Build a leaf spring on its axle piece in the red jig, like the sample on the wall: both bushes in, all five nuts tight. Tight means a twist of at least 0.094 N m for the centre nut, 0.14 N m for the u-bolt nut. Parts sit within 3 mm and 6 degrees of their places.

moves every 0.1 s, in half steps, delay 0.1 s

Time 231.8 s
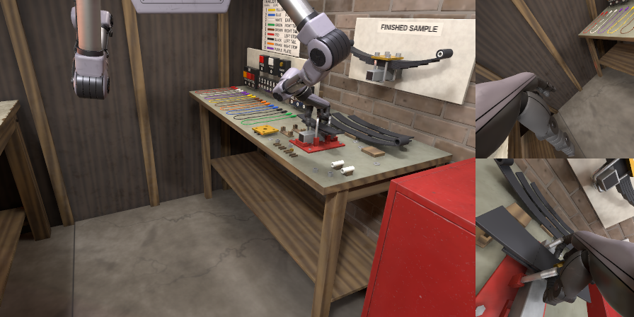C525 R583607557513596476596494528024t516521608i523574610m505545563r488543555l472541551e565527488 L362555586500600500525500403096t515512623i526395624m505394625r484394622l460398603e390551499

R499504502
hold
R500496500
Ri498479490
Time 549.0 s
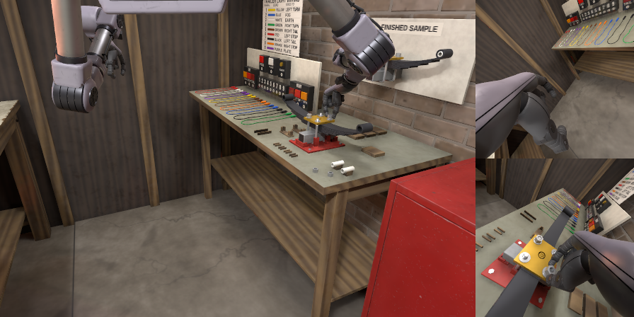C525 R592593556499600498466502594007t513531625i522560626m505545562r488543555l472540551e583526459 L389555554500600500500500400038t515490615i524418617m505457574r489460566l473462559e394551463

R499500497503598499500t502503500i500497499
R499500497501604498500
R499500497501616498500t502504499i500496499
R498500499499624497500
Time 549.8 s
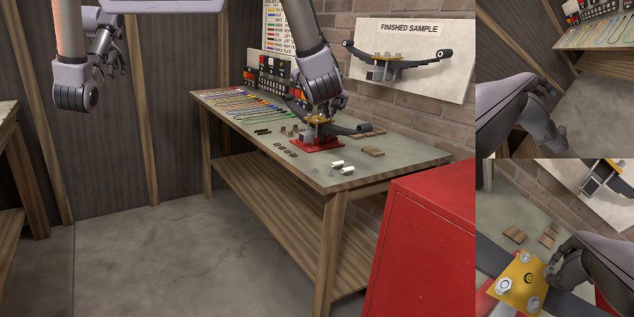C525 R592593554498600502598501522007t515531625i522559626m505545562r488543555l472540551e550546470 L389555554500600500500500400038t515490615i524418617m505457574r489460566l473462559e394551463

R496498500498550496500t501497498i500503498m500499502r500499502l500499502
R501500498498484499500i500504499m500499507r500499505l500499504
R503500499498424499500t501497499i500504499m500498507r500499506l500499504
R506500499498386499500t500498501i500504501m500499507r500500506l500499505
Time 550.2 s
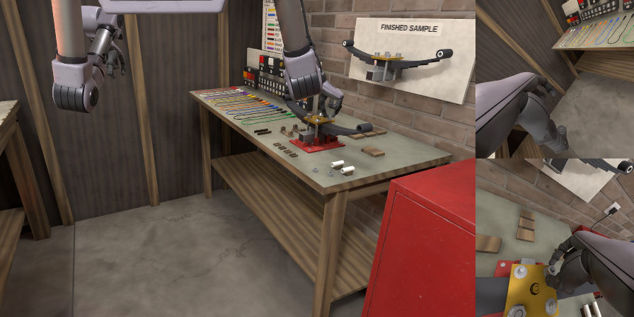C525 R591594555499600501600501503010t516529623i522563624m505544567r488541558l473539554e549546470 L389555555500600500500500400038t515490615i524418617m505457574r489460566l473462559e394551463

R504498500500376500500m500500505r500499505l500499504
R502498504502374501500t499500501m500500504r500499504l500499504
R502498504502374501500i500500501r500499503l500499502
R503498502502380501500
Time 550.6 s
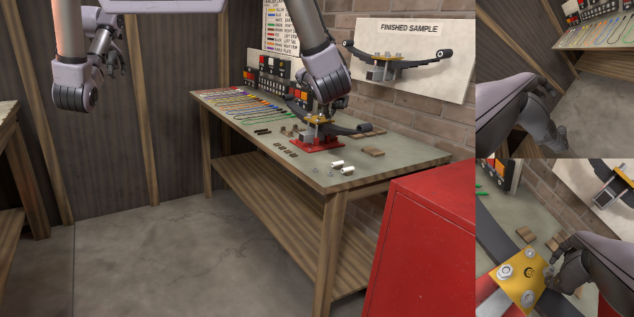C525 R592594555499600499561501579013t515527624i522566625m505543573r489540565l473538559e567539454 L389555554500600500500500400038t515490615i524418617m505457574r489460566l473462559e394551463

R502498504503392502500
R500500504502400504500
R501500503501402503500
R502498504499402502500
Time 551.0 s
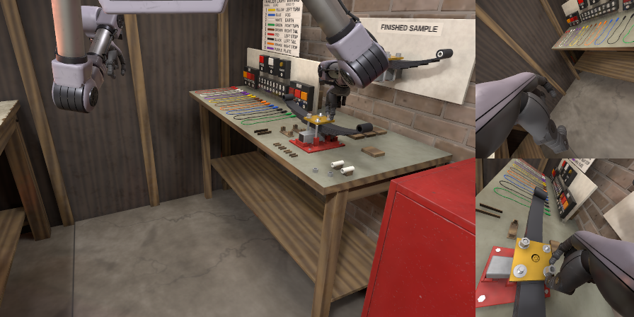C525 R592594555499600499499501600012t515527624i522566626m505543574r489540566l473538559e578530453 L389555554500600500500500400038t515490615i524418617m505457574r489460566l473462559e394551463

R501498503501400503500
R498498503501392503500
R497496505501386503500t500502500i500497500
R495498504499380502500t500505500i499494500
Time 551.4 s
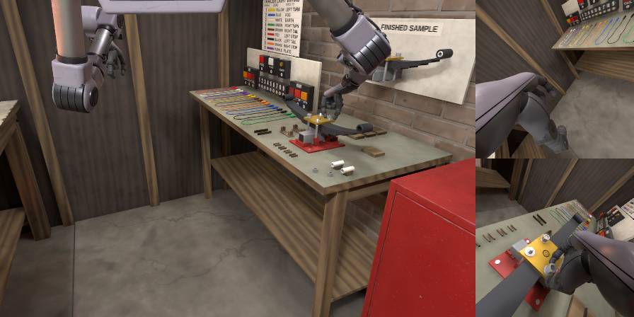C525 R592595555500600499433501574012t515527624i522566626m505543574r489540566l473538559e582525468 L389555554500600500500500400038t515490615i524418617m505457574r489460566l473462559e394551463

R493498503499390502500
R490496501498428503500t500504500i500499499
R495496497497472501500t501502500i500496499
Rt501507498i499492497m500500499r500500499l500500499
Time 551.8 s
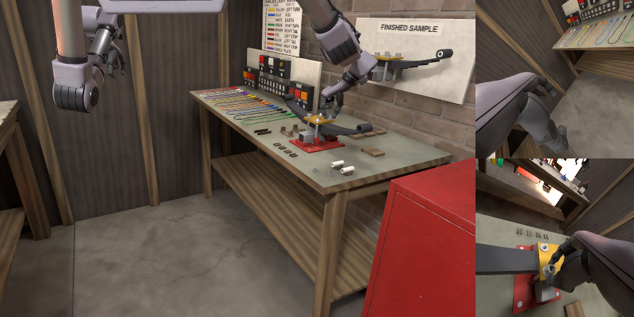C525 R591594556500600499401500512007t515531624i522562626m505543574r489540566l473538559e573523494 L389555555500600500500500400038t515490615i524418617m505457574r489460566l473462559e394551463

R500500500498514499500t501508497i499490497m500500497r500500497l500500497
R503502502500560500500t501505498i499494498
R506502499500602500500t501506499i499494499m500500497r500500497
R503500495500616500500t502507498i500493498m500500497r500500497l500500498
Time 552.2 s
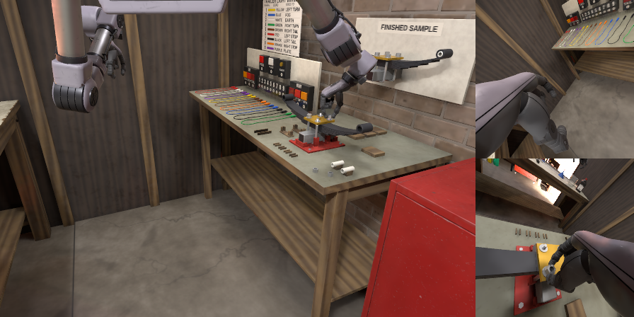C525 R591594556501600499404501529005t514532624i522560625m505543571r489540563l473538557e575525488 L389555555500600500500500400038t515490615i524418617m505457574r489460566l473462559e394551463

R500500496502616501500t502508498i499491497m500500497l500500498
R500500496503608502500t502509497i499489496m500500497r500500497l500500498
R500500496504602500500t503511497i499488496m500500497r500501497l500501498
R499500497503596499500t503513496i499486495m500500497l500501498
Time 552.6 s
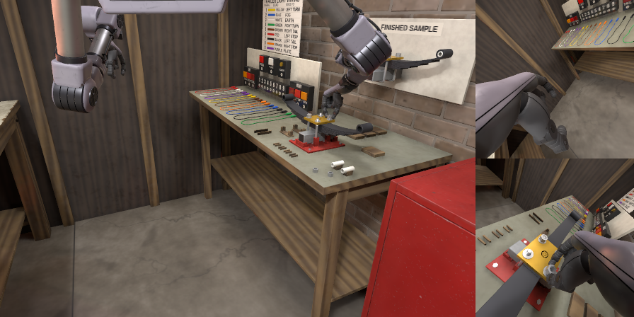C525 R592594555499600498462502592004t514533624i522560625m505543567r489540560l473538555e582527457 L389555554500600500500500400038t515490615i524418617m505457574r489460566l473462559e394551463

R499500497503596499500m500500497r500501498l500501498
R498500499503598499500m500501498r500501498l500501498
R497500498501608498500t504512496m500501498
R496500500501618498500
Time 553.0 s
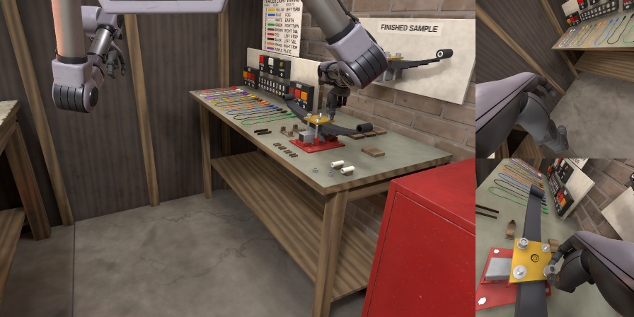C525 R592594555498600499530501595003t513533624i522559625m505544564r488542557l473539552e571536452 L389555554500600500500500400038t515490615i524418617m505457574r489460566l473462559e394551463

R496500500501626498500
R496500500499626497500m500501499r500501499l500501499
R496500500499626497500
R493500500499624497500t504511497i499489496
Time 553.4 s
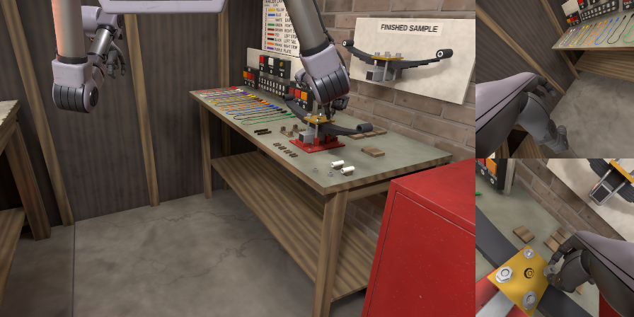C525 R592594554498600501592501539004t513533623i522559625m505545563r488543556l472540551e552546465 L389555554500600500500500400038t515490615i524418617m505457574r489460566l473462559e394551463

R494500501498590499500t502505499i500495499
Rt499500500i500501500m500499501r500499501l500499501
R500502500498470499500t500499500
R503502499498414499500t500499500
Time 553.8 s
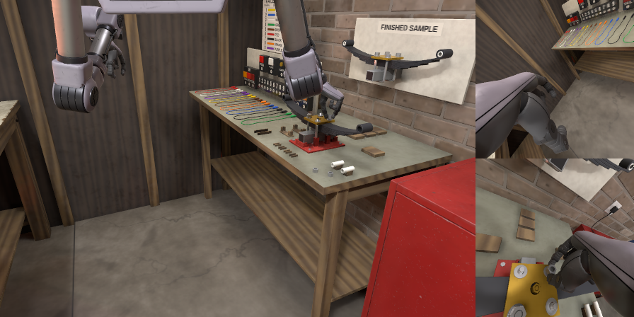C525 R591594554499600502599501489005t513533624i522560626m505545563r488543556l472540551e547546476 L389555555500600500500500400038t515490615i524418617m505457574r489460566l473462559e394551463

R506500499498382499500t501499500i500501500
R506498502500374500500t500497500i500502500
R502498504502372501500t500497500i500503500
R502498504502372501500t500497499i500502499
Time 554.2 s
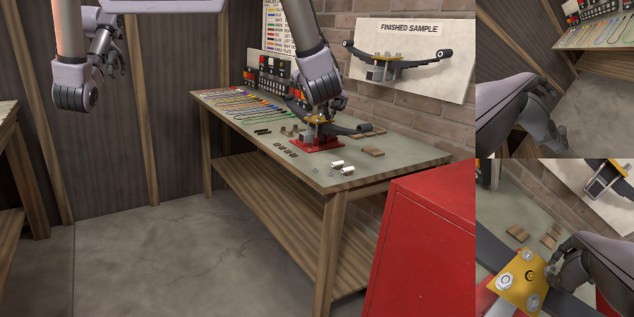C525 R592595555499600500575501567009t513530624i522563626m505544563r488542556l472539552e563541455 L389555554500600500500500400038t515490615i524418617m505457574r489460566l473462559e394551463

R500498504502382501500t500499500i500502500m500500502r500499502l500499502
R501496506503394502500t501499500m500500506r500499505l500499504
R501498503502400501500m500499507r500499505l500499505
R501498503501404503500t502499501m500499507r500499506l500499505
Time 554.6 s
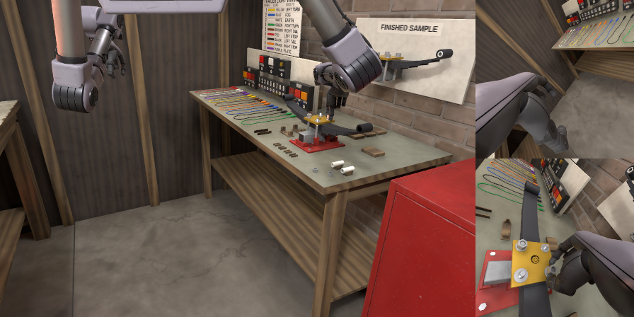C525 R592595555499600499512501599012t513528623i522565626m505544565r488541558l473538553e576533452 L389555554500600500500500400038t515490615i524418617m505457574r489460566l473462559e394551463

R500498504501402503500m500500505r500499505
R500496504501398503500l500500502
R498496503499392502500m500500502r500500502l500500501
R498498503499384502500t500503500i500497500l500500501
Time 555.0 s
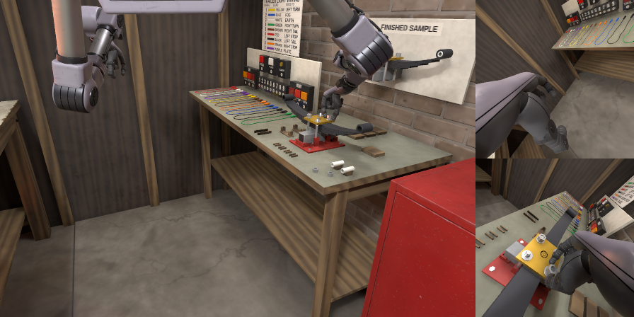C525 R592595556500600499438501578013t515527624i522565626m505544573r489540565l473538559e581526469 L389555554500600500500500400038t515490615i524418617m505457574r489460566l473462559e394551463

R498498503499378502500t500505500i500495500m500500501
R493496503501394503500t500505500i500495500
R492496502498438503500t500505500i500499500
R497498498497478501500t501504499i500495498
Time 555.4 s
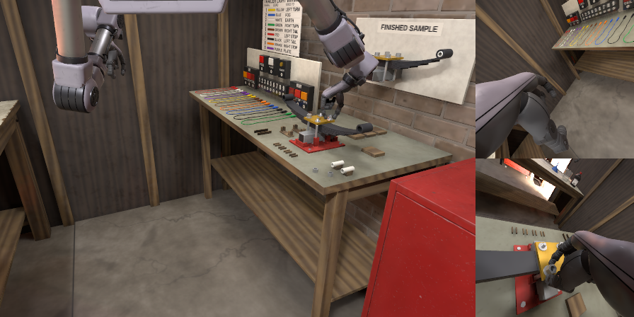C525 R591595557500600500402500521007t515531625i522562626m505543574r489540566l473538559e574524490 L389555555500600500500500400038t515490615i524418617m505457574r489460566l473462559e394551463

R501498498t501508497i499491496m500500497r500500497l500500498
Rt501506498i499492498
Ri500494499m500500497r500500497l500500497
Rm500500497r500500497
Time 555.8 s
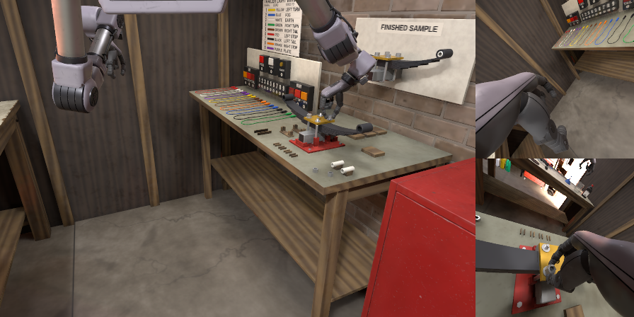C525 R591595556500600499401500511005t514532624i522560625m505544572r489540563l473538558e572523495 L389555554500600500500500400038t515490615i524418617m505457574r489460566l473462559e394551463

Rm500500497l500500498
Rm500500497r500500497l500500498
R502500501500524500500
R506500502500570500500m500500497r500501498l500501498
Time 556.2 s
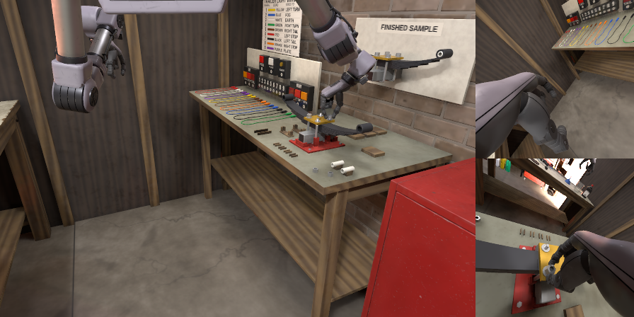C525 R591595556500600499401500512005t514532624i522560626m505544568r489540560l473538555e573523493 L389555555500600500500500400038t515490615i524418617m505457574r489460566l473462559e394551463

R508500495500606500500i500494498
R503500492500618500500t502507498i500493497m500500497r500501498l500501498
R500502493502614501500t502507498i499490496m500501498r500501498
R500502493503608502500t503508498i499489496m500501498l500501498
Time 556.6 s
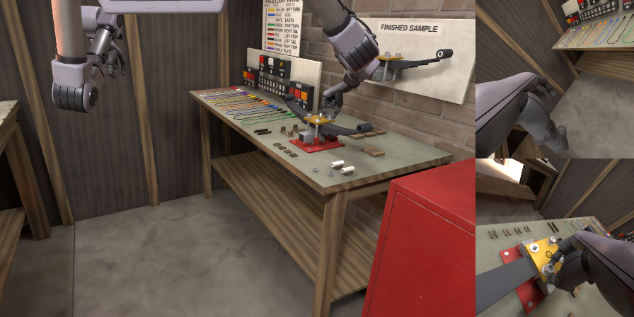C525 R592595556501600498433502574003t513534624i522559625m505544565r488541558l473539553e582526466 L389555555500600500500500400038t515490615i524418617m505457574r489460566l473462559e394551463

R497500493503602502500t504510497i499488496m500501498r500501499
R494500494503596502500t504511497r500501499l500501499
R492500495503596499500t505512496i499487495
R492500495503598499500
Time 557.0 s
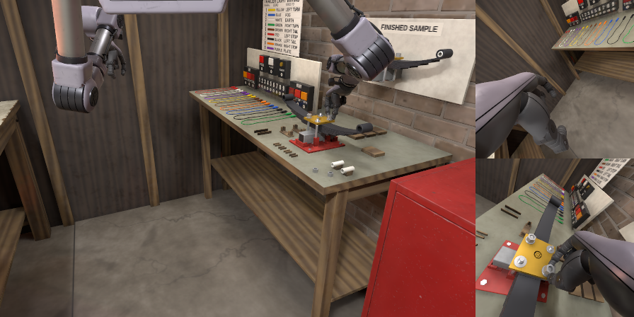C525 R593594555499600499498501600002t512535623i521558625m505545563r488543556l472540551e578531453 L389555555500600500500500400038t515490615i524418617m505457574r489460566l473462559e394551463

R490500496502612501500t506511497i499488495
R491500499500620500500
R490500501501626498500
R490500501501626498500
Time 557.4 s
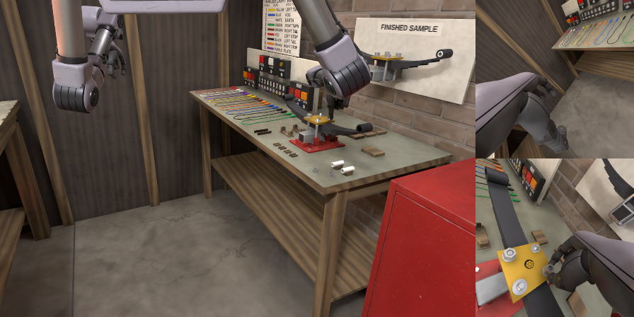C525 R593594554498600500571501571002t512535623i521558625m505545563r488543556l472540551e560543457 L389555554500600500500500400038t515490615i524418617m505457574r489460566l473462559e394551463

R491500504501626498500
R490500505498620499500t505508498i499491497
R491500506498576499500t502503499i500497499
R495500508499524497500t500499500i500501500
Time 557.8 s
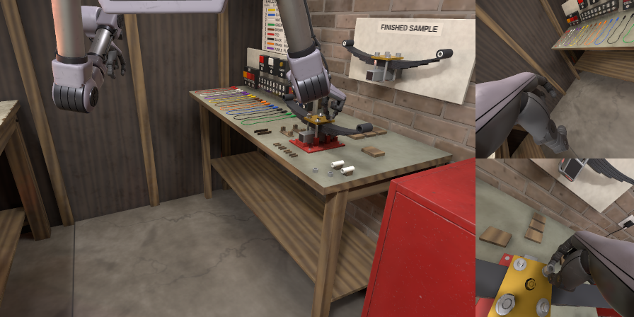C525 R592595554499600501600501495002t512535623i521559625m505545563r488543556l472540551e547546475 L389555554500600500500500400038t515490615i524418617m505457574r489460566l473462559e394551463

R498500506500458500500
R501500506500406500500t501499500i500500499
R504500500500378500500t502500500i500499499
R503500502500372500500t501498500i500501500
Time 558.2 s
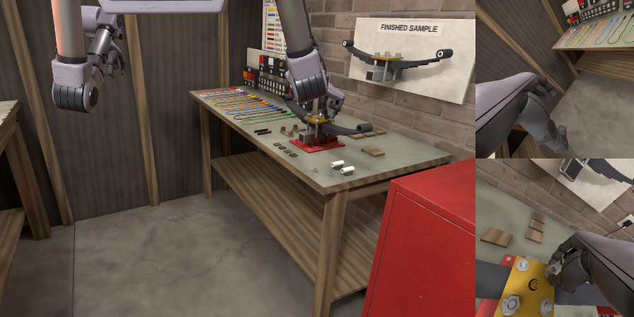C525 R592595555499600501595500531006t511532624i522561625m505545563r488543556l472540551e554545463 L389555554500600500500500400038t515490615i524418617m505457574r489460566l473462559e394551463

R502500504500372500500t501497500i500503500
R501500503502374501500t500497500
R502498501502384501500
R503498502503398502500t500499500m500500501r500500501l500500501
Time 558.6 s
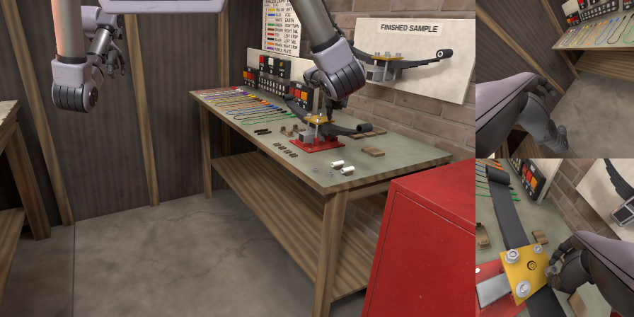C525 R592595555500600499535501594010t512529624i522564625m505545563r488543556l472540551e573535452 L389555554500600500500500400038t515490615i524418617m505457574r489460566l473462559e394551463

R502500504501400503500t501499500m500499505r500498505l500499504
R502498504499402502500t502499501i500501501m500500506r500497506
R500496504499402502500t502499501m500500506r500498507l500499505
R499498502501398503500m500500506r500499505l500499504
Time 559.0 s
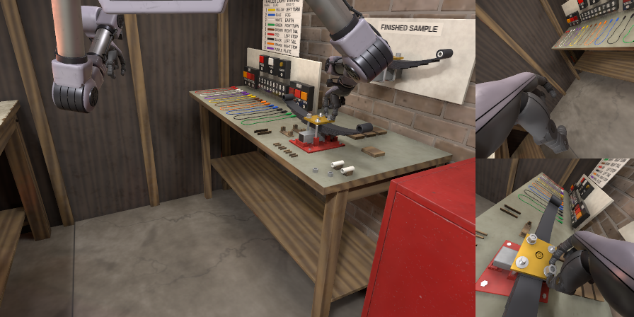C525 R592595556500600499475501597011t513528624i522564625m505544567r489541560l473539554e581528457 L389555554500600500500500400038t515490615i524418617m505457574r489460566l473462559e394551463

R499498502501392503500t501501500m500499506r500500504l500499504
R496498502499382502500t501505500i500496500
R495496504499376502500t501506500i500494500
R491496504498402503500t501503499i500497499
